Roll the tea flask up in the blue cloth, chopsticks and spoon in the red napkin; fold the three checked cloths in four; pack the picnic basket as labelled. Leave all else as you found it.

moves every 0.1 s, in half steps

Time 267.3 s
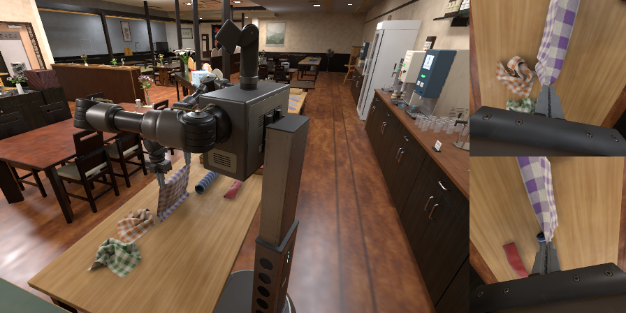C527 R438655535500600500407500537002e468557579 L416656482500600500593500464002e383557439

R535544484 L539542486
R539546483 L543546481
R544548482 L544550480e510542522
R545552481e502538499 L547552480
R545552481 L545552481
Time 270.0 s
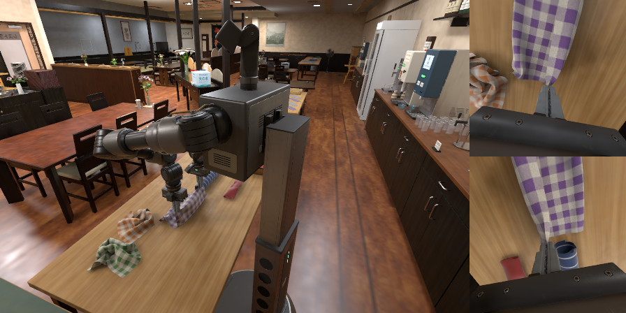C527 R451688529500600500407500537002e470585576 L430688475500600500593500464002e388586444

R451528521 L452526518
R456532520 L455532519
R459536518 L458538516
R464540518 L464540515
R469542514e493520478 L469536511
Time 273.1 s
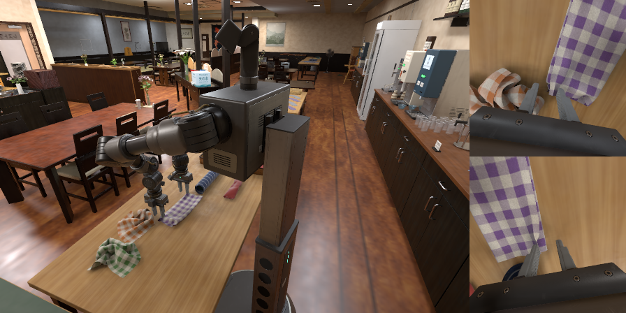C527 R426704539500600500407500537034e466595563 L405703485500600500593500464036e390592442

R516460506500500500505 L512468489500514500503
R530452509 L521468478498522501500
R539446512500500500503 L531470471500528500503
R545444513 L536470468500532500500
R544446511e521456546 L535472466500532500500
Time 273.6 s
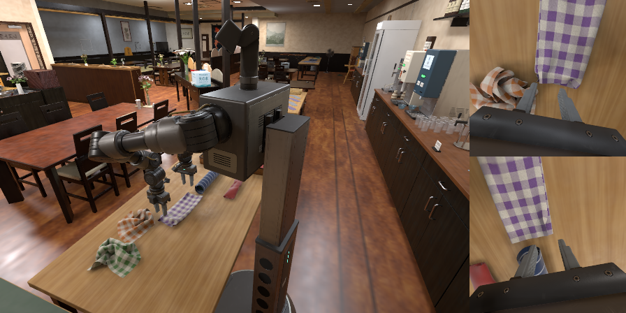C527 R432693541500600500407500537042e470586575 L410696481500600500586500448042e387586439

R534454511 L527476472500526500500e493490486
R523468509 L518482480500518500500e494500485
R511484505 L508490490500510500500e498502489
L502496496e501500497
Le500502500
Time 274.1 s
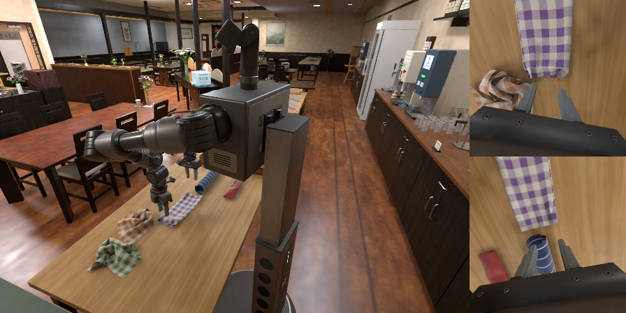C527 R439684543500600500407500537042e472580580 L415691475500600500575500434042e385584436

hold
hold
R501498502
R504500502 B500500502
R504500502 L501500497 B500500504
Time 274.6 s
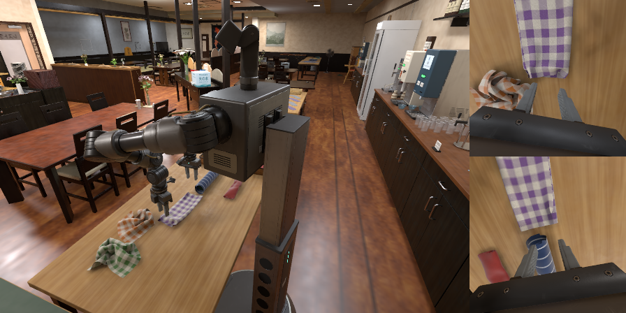C527 R439685543500600500407500537042e472580581 L415691475500600500575500434042e385585436

R504500502 L498500494 B500500506
R505500504500502500500 L499500491500498500500 B500500508
R506500505 L499500491 B500500510
R508500509500504500500 L500500493500498500500 B500500511
R512500511500504500500 L498500494500498500500 B500500513
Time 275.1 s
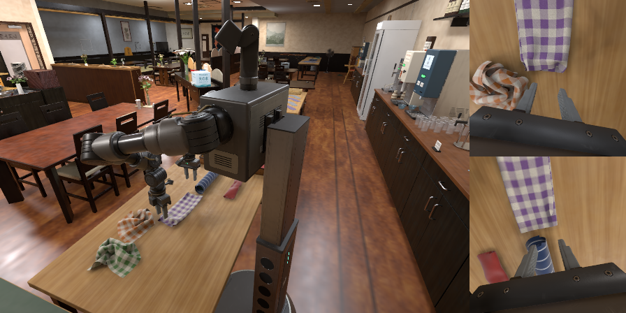C527 R438685542500600500406500535042e470580581 L414691470500600500578500437042e386585430

R513500513500504500500 L499500496 B500500515
R515500514500504500500 L500500493500498500500 B500500516
R518500516500506500500 B500500517
R522500519500508500500 L501500494 B500500519
R522498521500508500500 L501498494500498500500 B500500520
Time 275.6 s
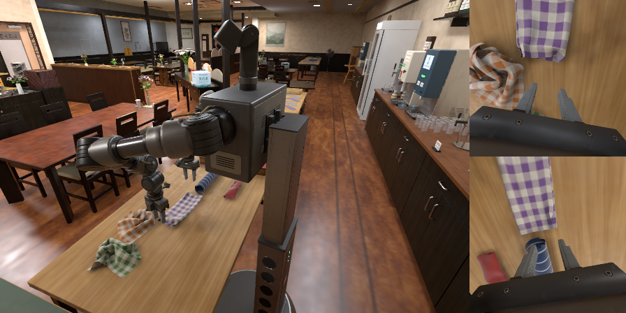C527 R437685541500600500406500534042e466581582 L413691462500600500583500444042e387585420

R523498523500508500500 L501498494 B500500521
R524500525500508500500e520494523 L499500496 B500500522
R526500524500508500500 L499500496 B500500523
R527500525500508500500 L499500496 B500500524
R529500529500510500500 B500500524
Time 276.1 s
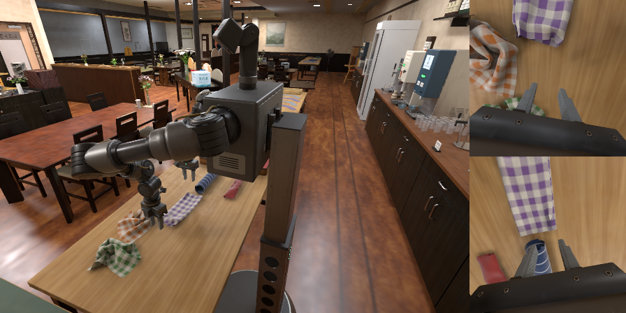C527 R435685540500600500406500533042e460580583 L413691451500600500587500452042e391585408

R530500530500510500500 L501500497500498500500 B500500524
R530500530500510500500 B500500524
R530500530500510500500 B500500524
R532500529500510500500 B500500524
R532500529500510500500 B500500524
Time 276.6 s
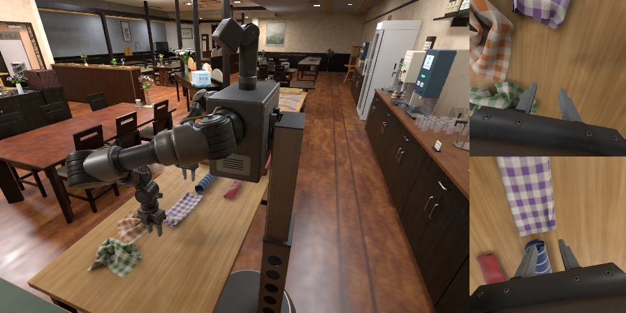C527 R435685540500600500406500533042e456580586 L414691441500600500592500461042e396585395

R529500529500510500500 B500500523
R529500529500510500500e522494526 B500500522
R529500529500510500500 L499500503 B500500522
R528500527500508500500 L499500503500502500500 B500500521
R526500528500508500500 L499498503 B500500520
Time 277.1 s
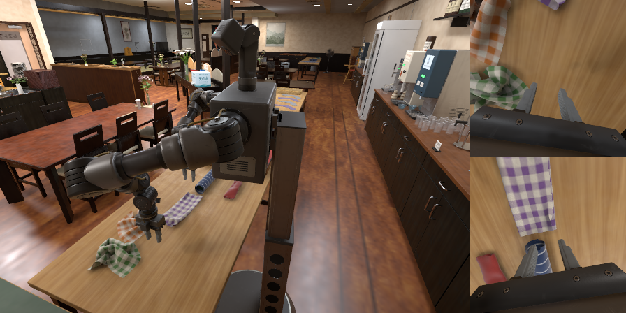C527 R436685540499600500406499533042e451579587 L416691433500600500595500468042e402585385

R527500525501508497500 L501500504 B500500518
R527500525500510500500 L499500506 B500500517
R523500523500508500500 L499500506 B500500515
R522500521500508500500 L499500506500502500500 B500500514
R520500518500506500500 L499500506 B500500513
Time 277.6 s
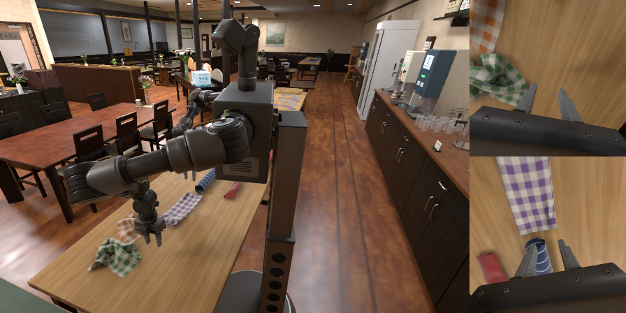C527 R436685541500600500406500534042e449579589 L417691427500600500596500473042e406585379

R520500518500506500500 L499500506 B500500511
R516500516500504500500 L499500506500502500500 B500500509
R515500514500504500500 L499500506 B500500507
R512500511500504500500 L497498507500502500500 B500500505
R511500509 L497498507 B500500503
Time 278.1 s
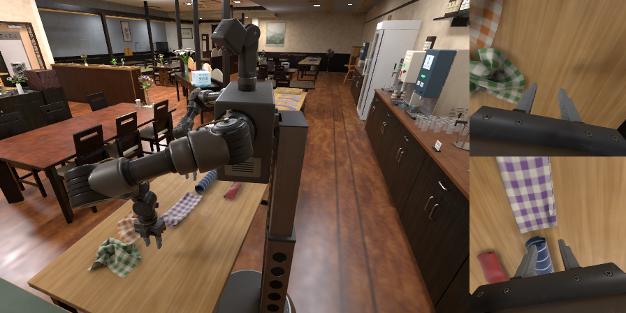C527 R437685542500600500406500535042e449579591 L418691425500600500597500475042e408585376

R507500507500502500500 L497500507500502500500
R506500505500502500500 L499500506
R505500504 L499500506
R504500502500502500500
hold
